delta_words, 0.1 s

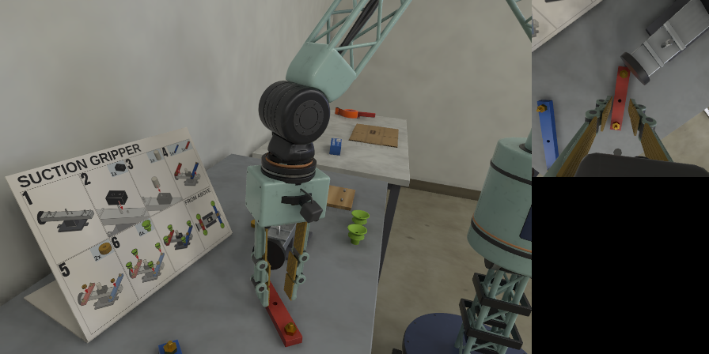R 50 448 536, 0 100 0, 93 0 36, 44. Base. Camera 500, 2 38 92, 100 -6 0

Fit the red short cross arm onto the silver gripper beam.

R left 1 down 16 away 1 tipaway 0 B500500500
